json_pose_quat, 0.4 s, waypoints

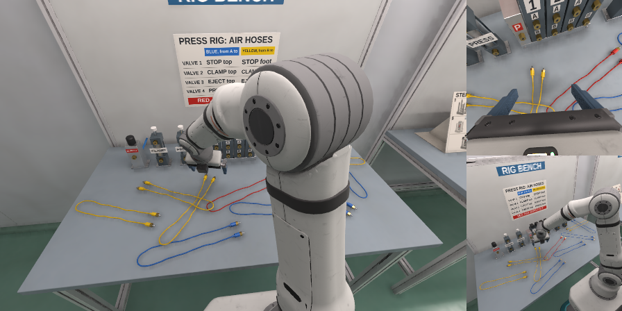R 538 177 926, 41 -9 -91, -23 -97 0, 110. Base. Head -6 40. Camera 9 141 1431, 76 -8 -64, -10 -99 0
{"arm": {"position": [0.538, 0.177, 0.926], "rotation": [0.024, 0.970, -0.113, 0.213], "gripper": 0.110}, "base": [0.000, 0.000, 0.000], "head": [-0.103, 0.697]}

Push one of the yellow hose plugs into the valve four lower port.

{"arm": {"position": [0.547, 0.172, 0.919], "rotation": [0.024, 0.970, -0.115, 0.215]}, "base": [0.000, 0.000, 0.001], "head": [-0.102, 0.698]}
